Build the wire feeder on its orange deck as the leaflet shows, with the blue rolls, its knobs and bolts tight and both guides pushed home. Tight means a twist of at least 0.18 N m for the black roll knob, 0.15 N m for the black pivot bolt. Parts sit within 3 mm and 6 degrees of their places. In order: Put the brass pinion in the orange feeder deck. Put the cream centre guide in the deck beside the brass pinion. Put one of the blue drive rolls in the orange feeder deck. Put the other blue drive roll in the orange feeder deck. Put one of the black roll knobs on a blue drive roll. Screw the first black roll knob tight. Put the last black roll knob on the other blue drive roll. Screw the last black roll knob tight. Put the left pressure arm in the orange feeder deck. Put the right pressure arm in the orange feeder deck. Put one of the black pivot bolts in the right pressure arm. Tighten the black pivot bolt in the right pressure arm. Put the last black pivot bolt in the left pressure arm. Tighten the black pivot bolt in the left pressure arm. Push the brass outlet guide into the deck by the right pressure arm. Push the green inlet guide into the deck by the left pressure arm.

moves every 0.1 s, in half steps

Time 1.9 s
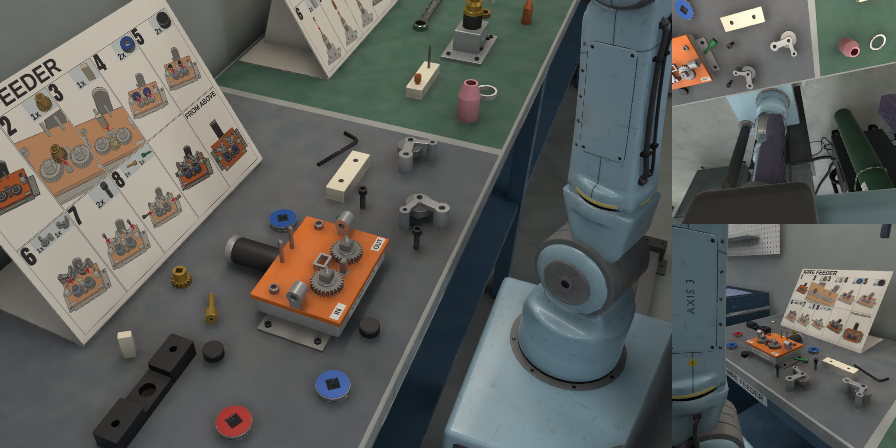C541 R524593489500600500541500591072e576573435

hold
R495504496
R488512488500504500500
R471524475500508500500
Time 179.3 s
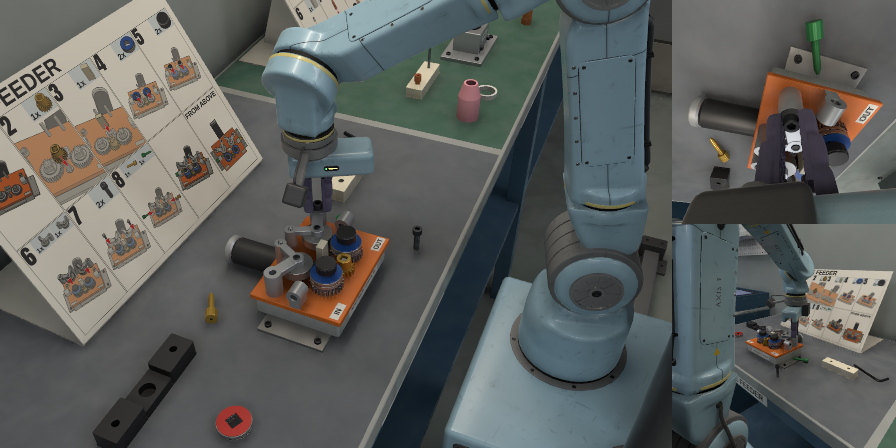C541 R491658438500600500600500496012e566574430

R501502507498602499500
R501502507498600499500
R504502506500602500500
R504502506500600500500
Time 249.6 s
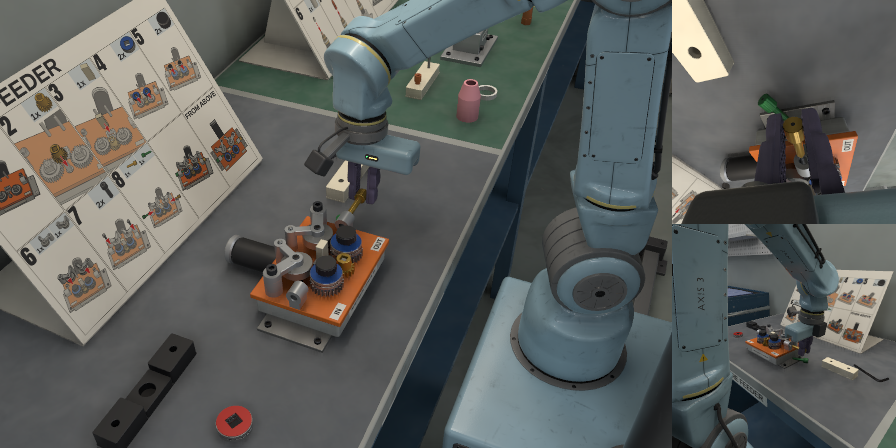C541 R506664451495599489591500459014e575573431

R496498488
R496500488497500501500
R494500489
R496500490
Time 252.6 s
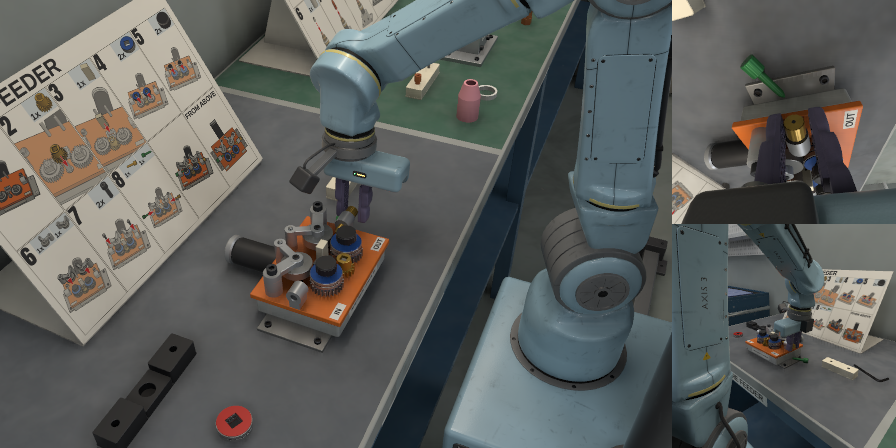C541 R502663441494599488591500459019e574573430

R497476501497500501500
R497464503495496502500
R494462508491490505500
R491478516480478507500
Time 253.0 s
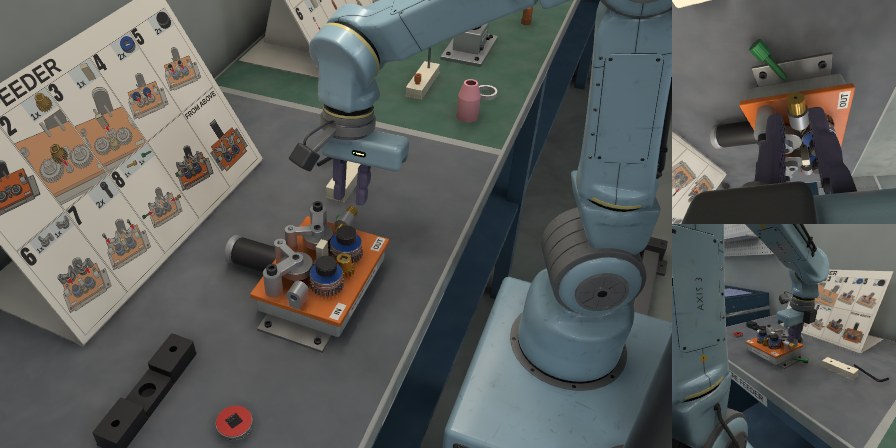C541 R501656442493598482593500464019e576573430

R487502525471468507500
R486528529466462508500
R489540526467464506504
R492540520472472504500
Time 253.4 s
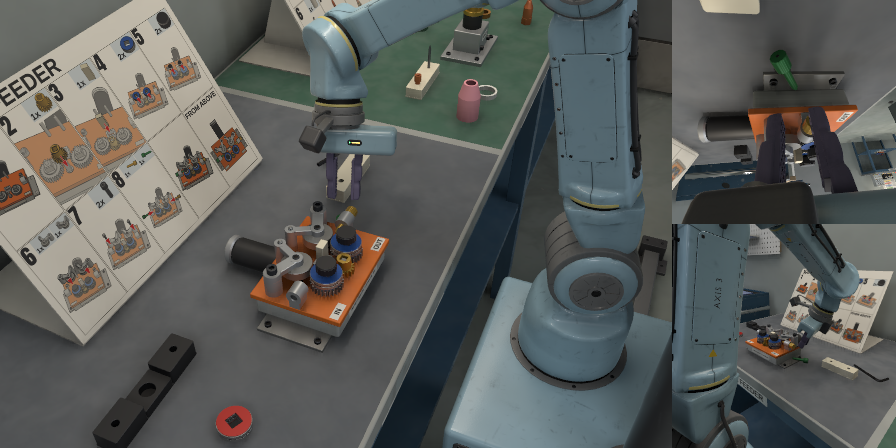C541 R498662448496590457599499489022e564574434

R494532515481482503500
R498524510488488502500
R500518506491492501500
R500512504496494500500
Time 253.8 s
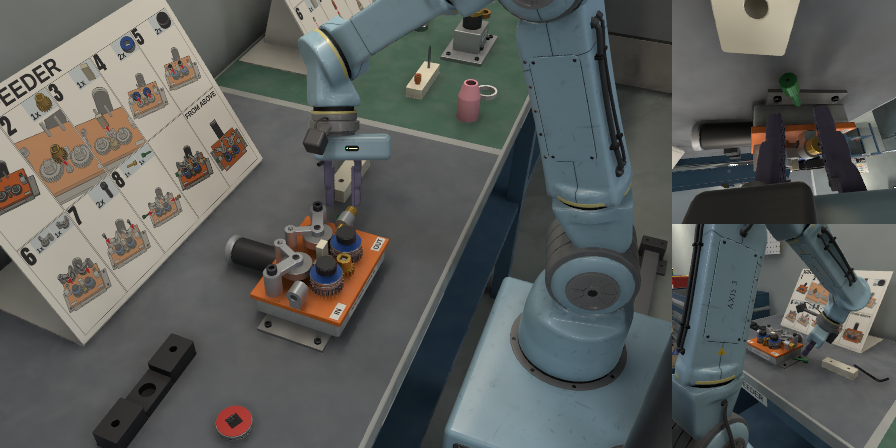C541 R498667450499586449600500497023e555577438

R498510504498496499500
R499506502498496499500
R499504502
hold
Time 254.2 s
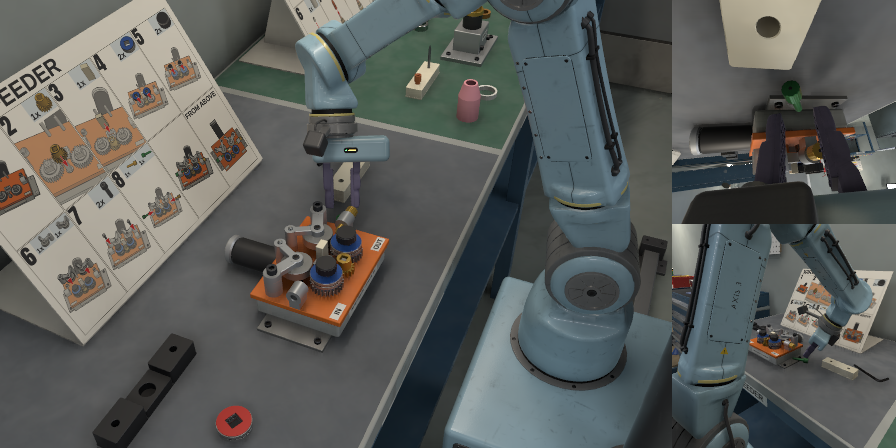C541 R498668450500586448600500500023e553578439

hold
R501508498499494502500
R501518498499488502500
R501524498500490500500
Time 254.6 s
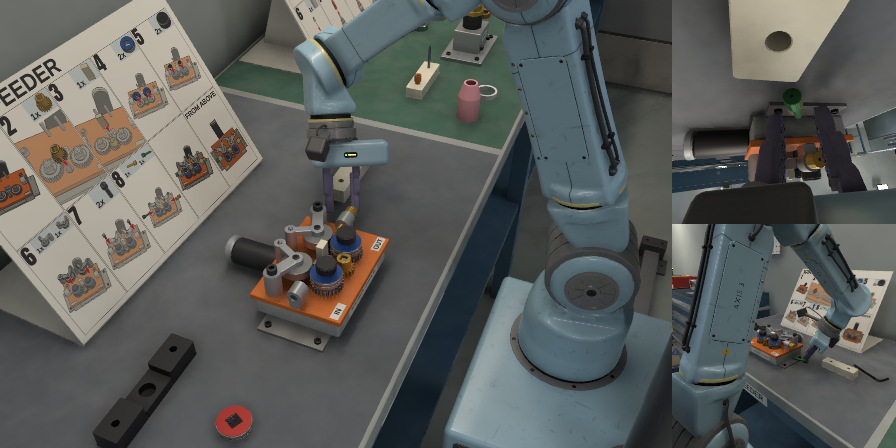C541 R498671450502585448600501505023e551578439

R500526500500494500500
R500522500
R499516502
R502508501
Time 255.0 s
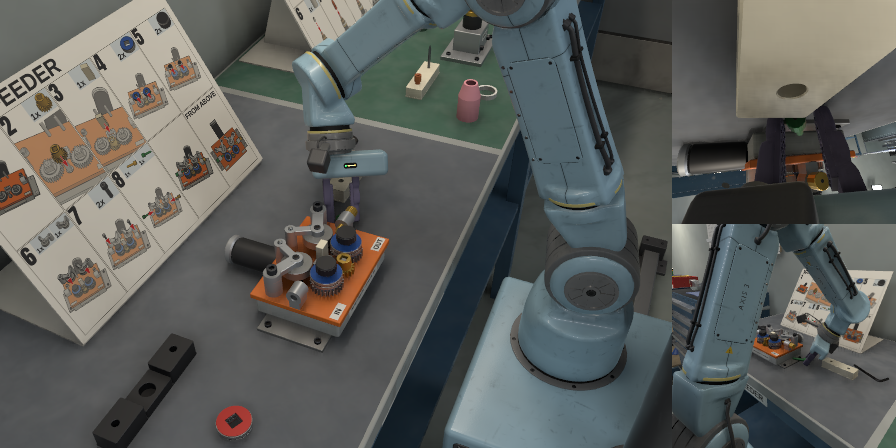C541 R498675450503585448600501507023e548579440

R502506501500500500477
R503502499
hold
hold
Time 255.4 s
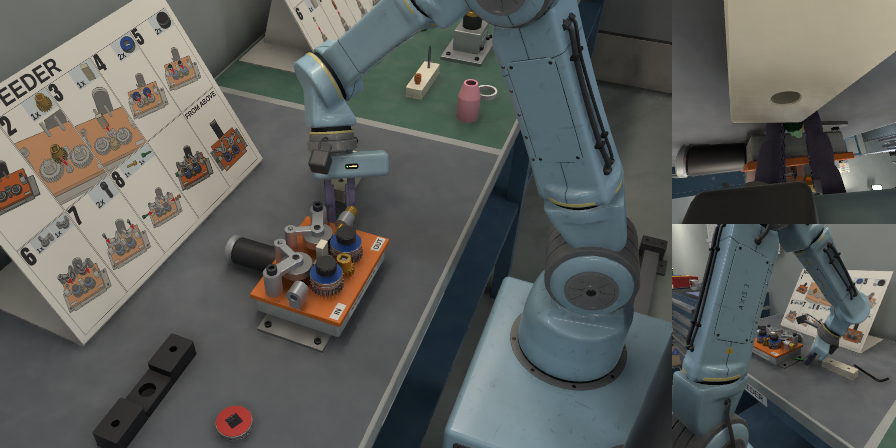C541 R498675450503585448600500507015e548579440

R499500502
R498496510
R498488521
R497478527
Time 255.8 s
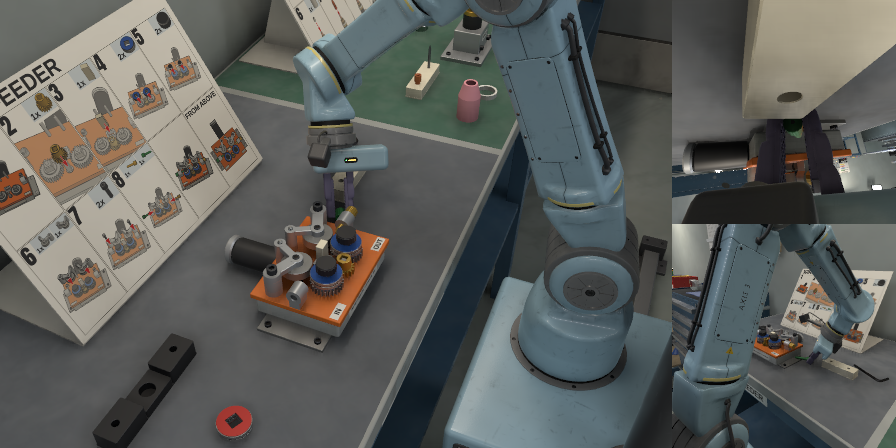C541 R498673453503585448600501507014e548580441

R498468525
R497454512500496500500
R496440498500492500500
R498436488500488500500
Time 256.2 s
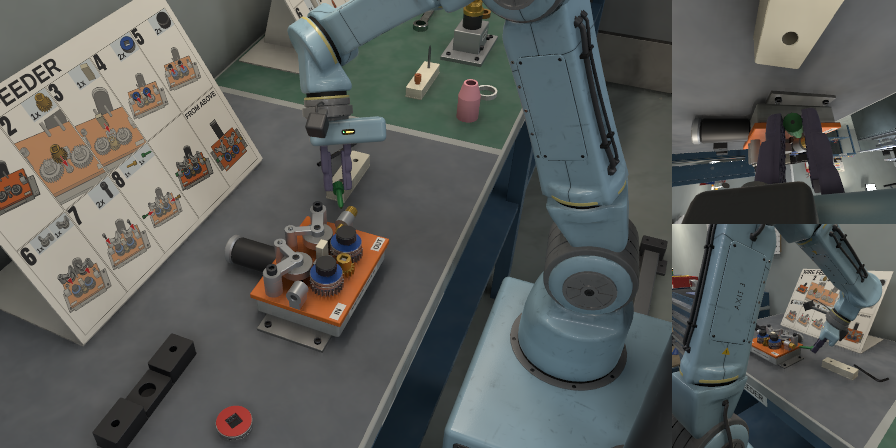C541 R497662455505586448599501511014e551578440

R498436484500484500500
R497450475500474500500
R494466463498462499500
R493476443498440499500
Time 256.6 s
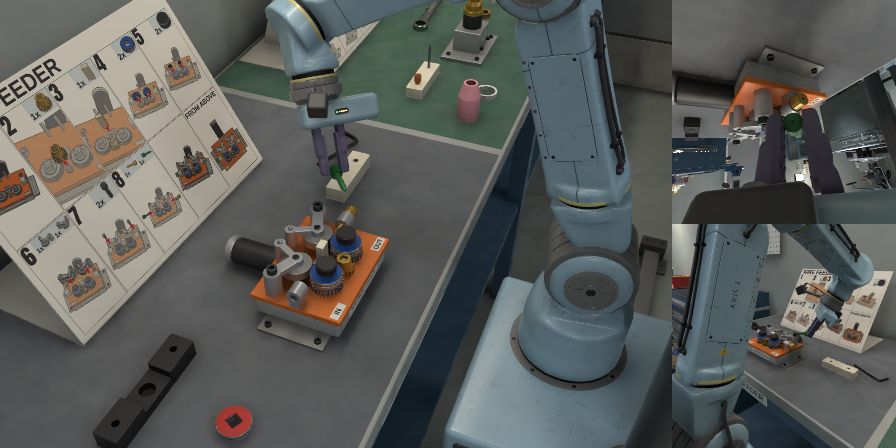C541 R497652449517585451594501534014e554577438

R492478425500420500500
R489484413500408500500
R486494410501402498500
R484500404501396498500
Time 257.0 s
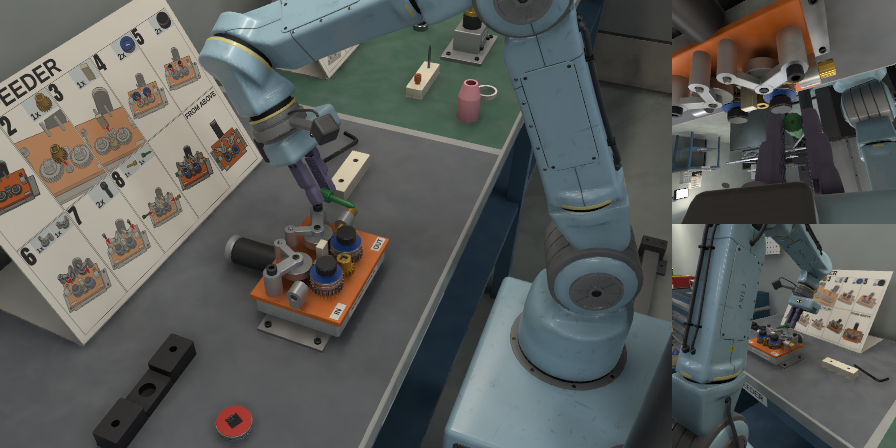C541 R494650430546585475549500587014e548579433

R483498406498396499500
R481498410498396499500
R477500410501396498500
R477502410502398501500
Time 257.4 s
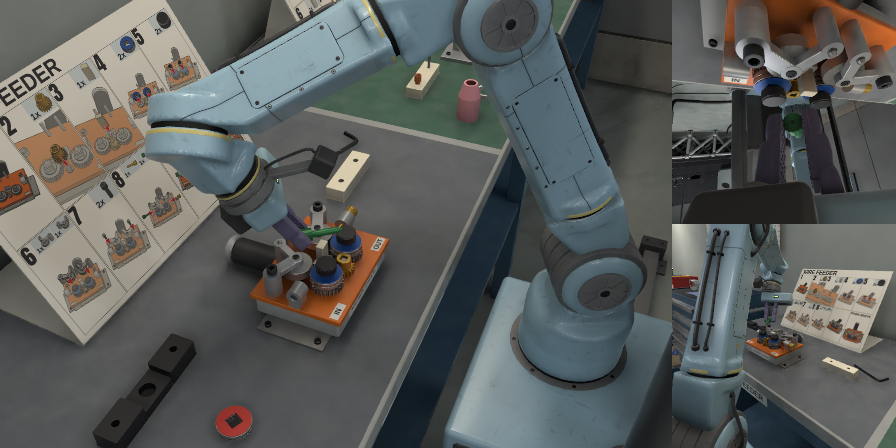C541 R489649410551585515472500596014e539582425

R473506409500398500500
R474518416500406500500
R477532425500418500500
R484538444500438500500
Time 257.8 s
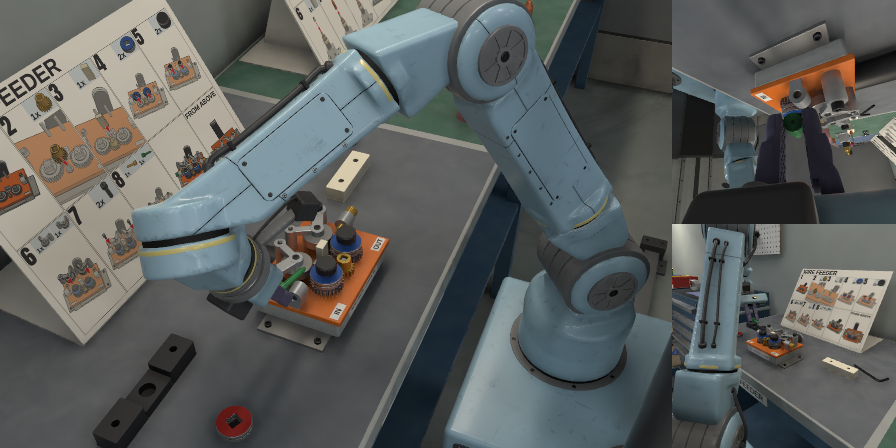C541 R483654392531584543419500558014e533587414

R489540465500460500500
R492536482499476502500
R496528490499486502500
R498520495500492500500
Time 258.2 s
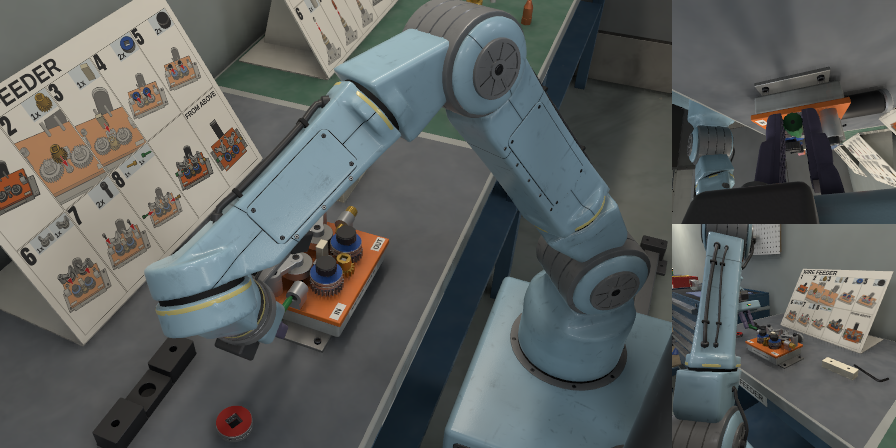C541 R482661388523585548410500543014e530589411

R497514497500496500500
R499510497
hold
R500502500500500500500
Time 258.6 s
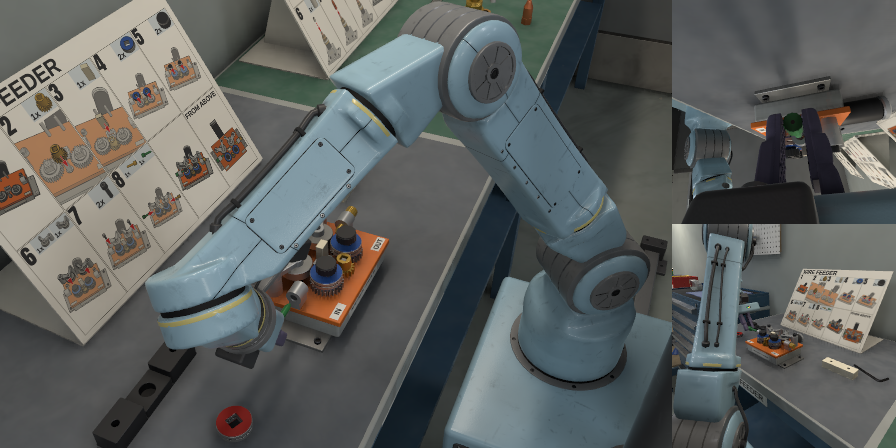C541 R482663388522585549409500542014e529589410

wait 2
R501500503
R501502507497500501500
R502502510
R502500510497498501500
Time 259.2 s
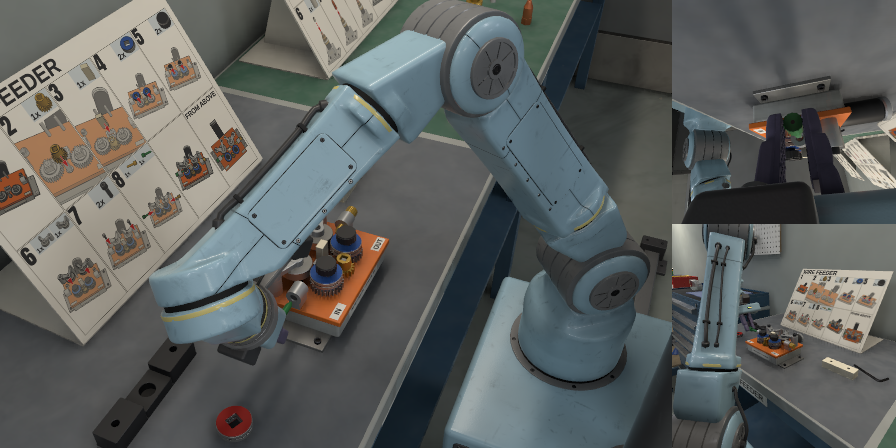C541 R482663389522585548409500542014e530589412

R503500508497498501500
R504500510
R504500510
R506500511
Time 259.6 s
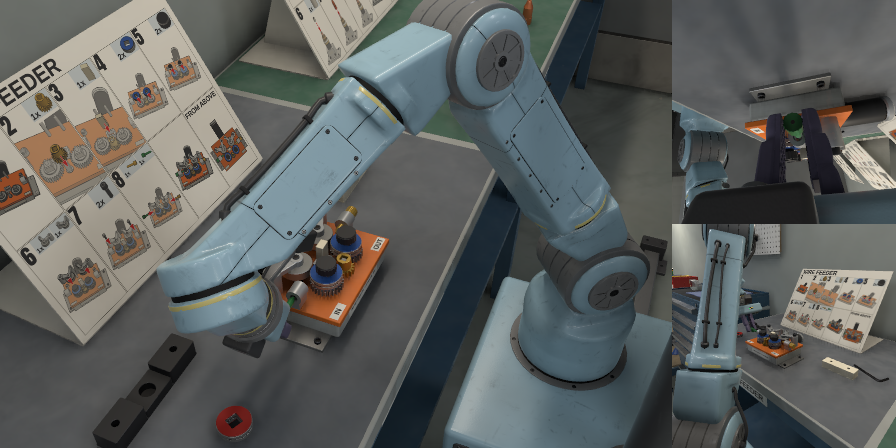C541 R483663391521586547409500541014e532588413

R506500511
R504502510
R504502510
R504502510
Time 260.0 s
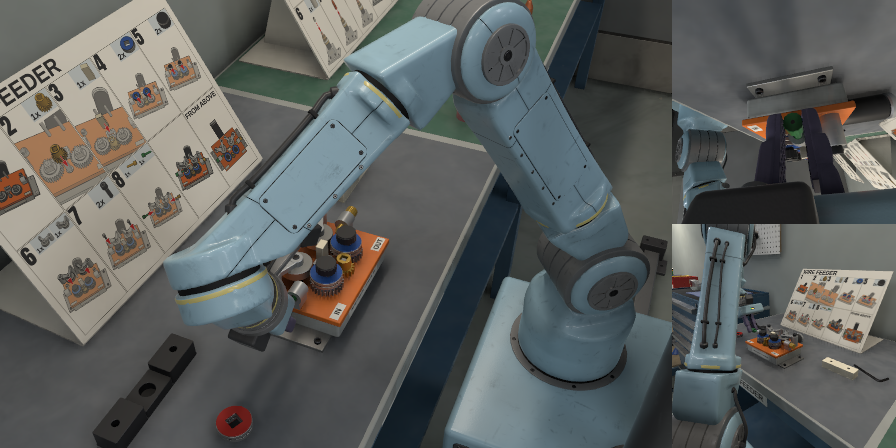C541 R484663393521586547409500541014e533587414

R504500510
R504500510
R504500512
R504500512
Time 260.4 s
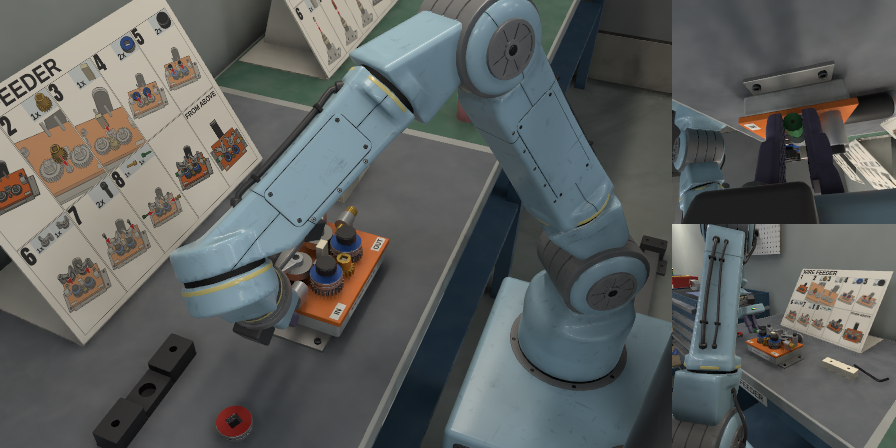C541 R485663395521586546409500541014e534586415

R505500515
R506502516
R506502516
R505502515
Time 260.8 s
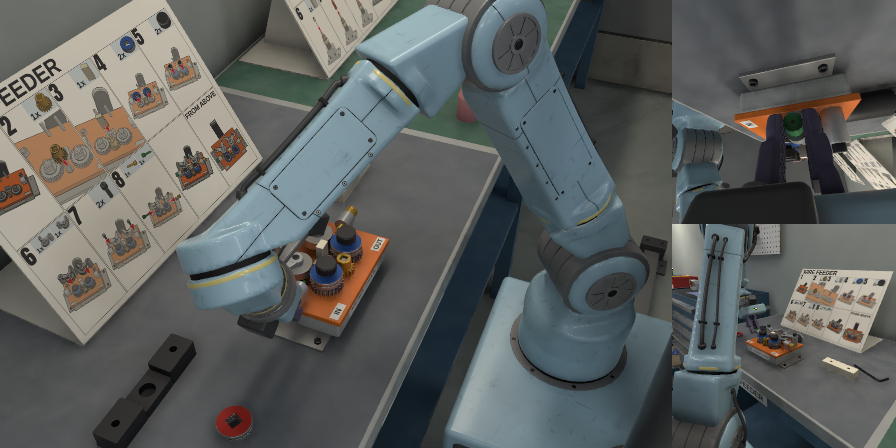C541 R486663397521586546409500541014e536585416

R505502515
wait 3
R500500500500500500500
hold
hold
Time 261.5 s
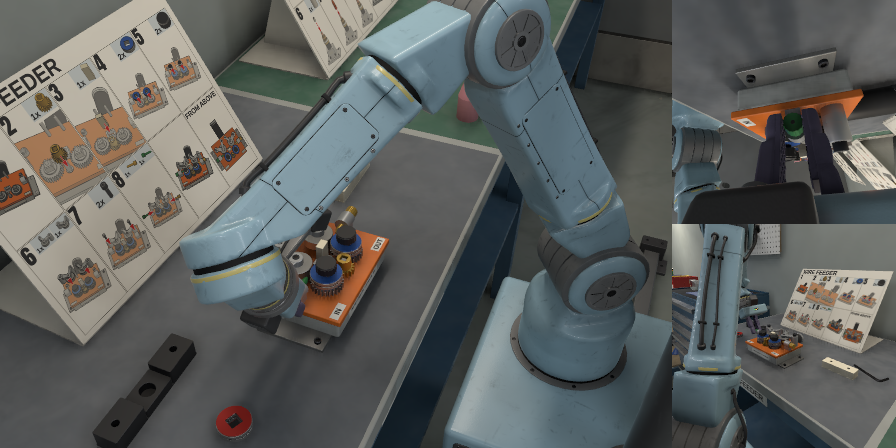C541 R486663398521586546409500541014e537584417

hold
R500500500500500500514
R500500500500500500505
hold
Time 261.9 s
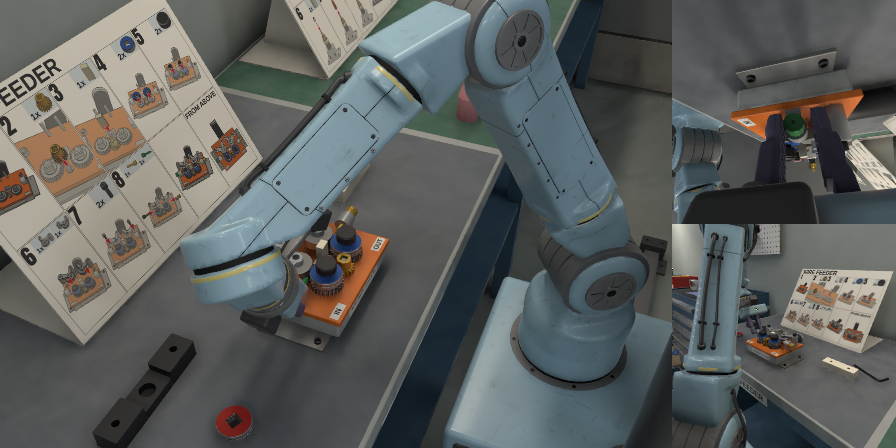C541 R486663398521586546409500541019e537584417

hold
R499496502
R501486503
R503472503
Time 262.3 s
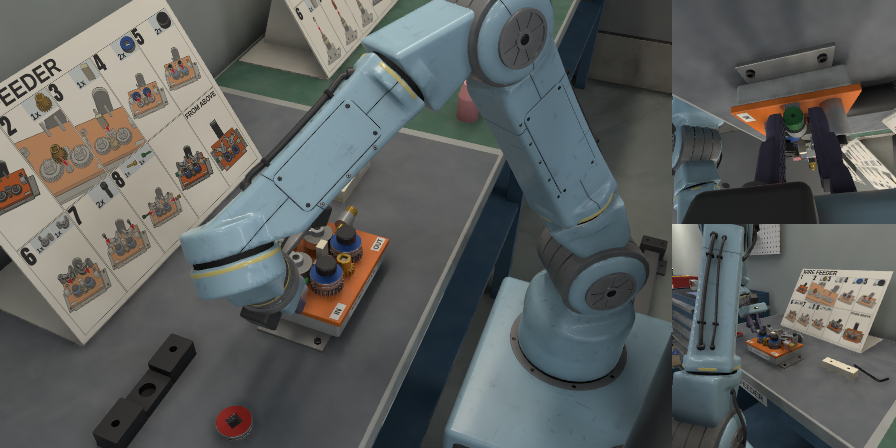C541 R487661399521586546409500541019e537584417

R507456509497500501500
R515448521492500503500
R531450545482500508500
R544458566474500511540
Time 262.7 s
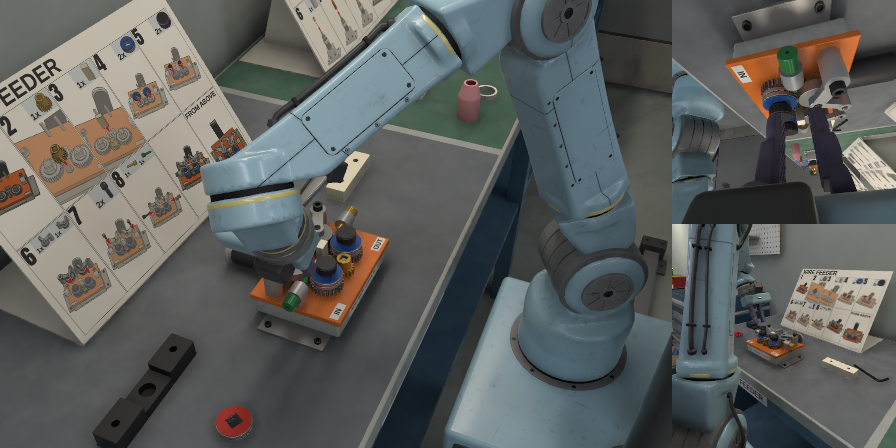C541 R491651406517591538409500541019e548579421

R554458583468500515500
R555460586466500514500
R554462583466500514500
R547466574470500514500
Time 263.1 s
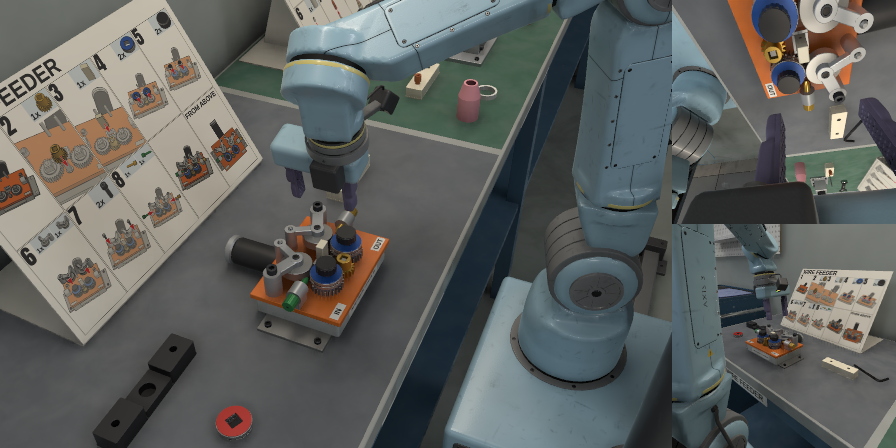C541 R504642424506599514409500541059e576573426

R538472559478500510500
R527480544484500506500
R517486531488502504500
R511492520492502503500
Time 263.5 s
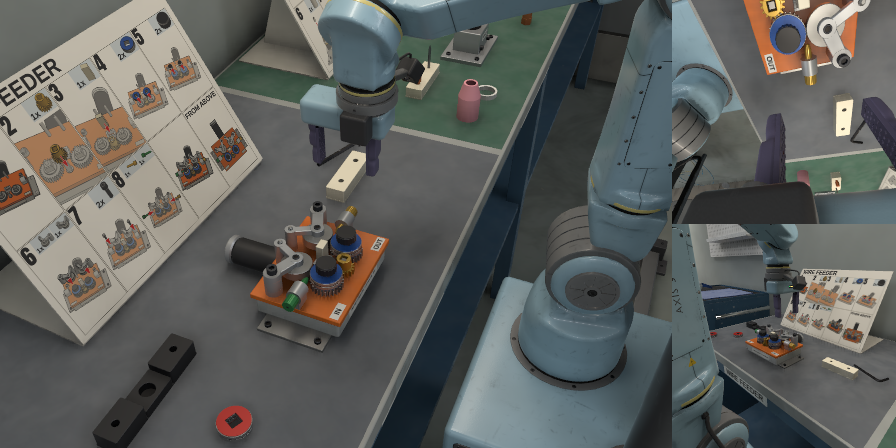C541 R509638432501600502409500542059e588572425

R507496514495500502500
R507496509
R503496508497500501500
hold
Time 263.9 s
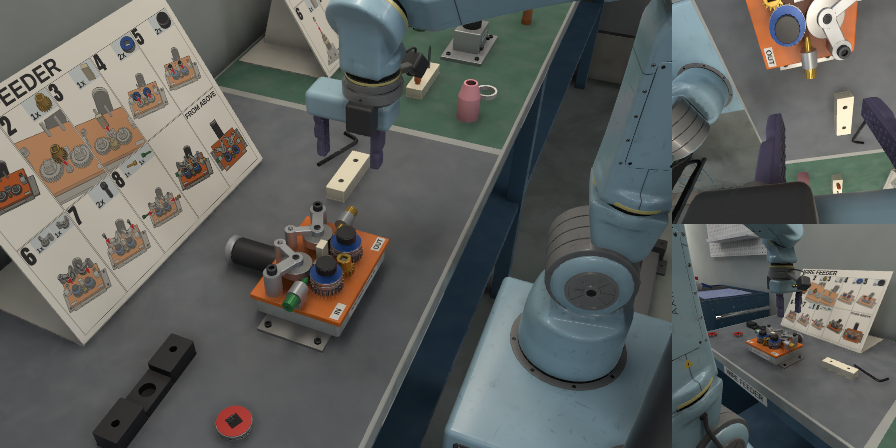C541 R510637434500600500409500541059e590573425

hold
R500500500
hold
hold
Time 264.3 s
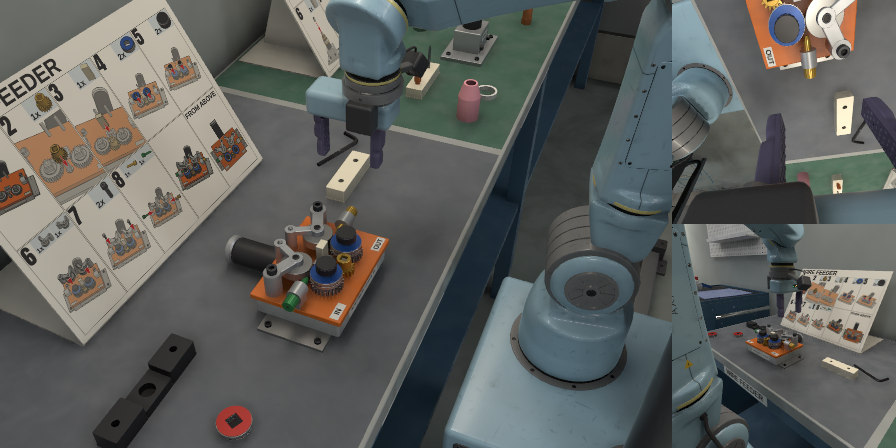C541 R510637434500600500409500541059e590573425

hold
hold
hold
hold
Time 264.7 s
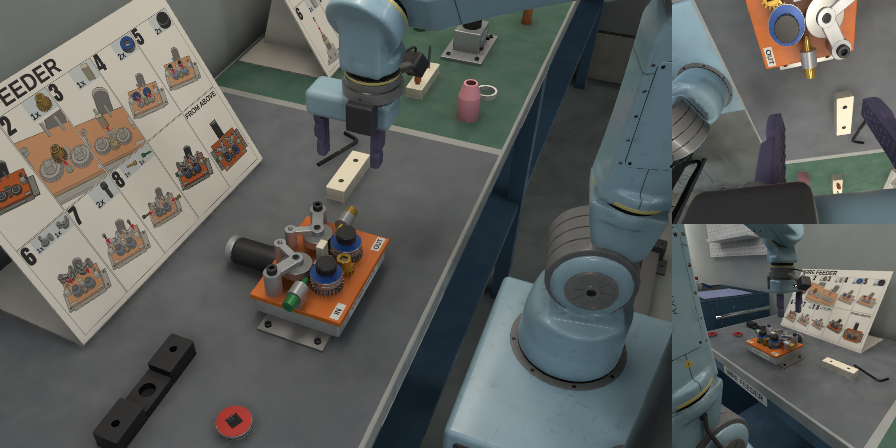C541 R510637434500600500409500541059e590573425

done
